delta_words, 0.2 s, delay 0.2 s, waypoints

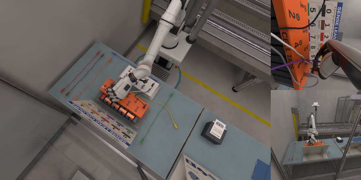R -126 952 333, -78 61 15, -25 -7 -97, 0, tips 24 50 155, 26 77 157, 10 63 89, -14 61 80, -31 59 72. Base. Camera 1113, 5 94 35, 100 -5 0

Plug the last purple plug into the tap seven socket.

R right 1 down 2 away 7 tipaway 0t503518491i504482490m500500501r500500500l501500500 B500500500
